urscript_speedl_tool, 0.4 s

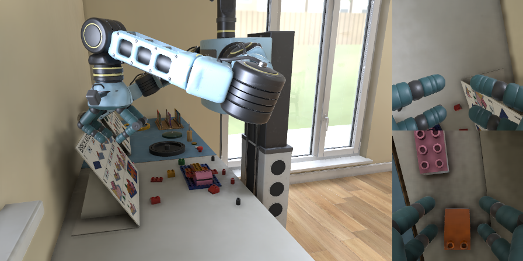R -402 486 1185, 26 96 2, 5 0 -100, 48, tips 18 -33 131, 19 32 131, -19 32 131, -19 -32 131. L -178 194 597, 0 100 -1, -99 0 10, 22, tips 19 19 109, 19 -19 109, -19 -19 109, -19 19 109. Base. Camera 511, 0 27 96, 100 1 0

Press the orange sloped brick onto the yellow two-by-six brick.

speedl(in_tool([-0.002, 0.001, 0.002, 0.00, 0.00, 0.00]), a=5) # right
rq_move(160) # right
set_thumb([0.000, 0.015, -0.001]) # right
set_index([0.000, -0.016, 0.000]) # right
set_middle([0.000, -0.016, 0.000]) # right
set_ring([0.000, 0.015, 0.000]) # right
speedl(in_tool([0.000, 0.000, 0.000, 0.00, 0.00, 0.00]), a=5) # left
rq_move(204) # left
set_thumb([0.000, 0.000, 0.000]) # left
set_index([0.000, 0.000, 0.000]) # left
set_middle([0.000, 0.000, 0.000]) # left
set_ring([0.000, 0.000, 0.000]) # left
set_base([0.000, 0.000, 0.000])
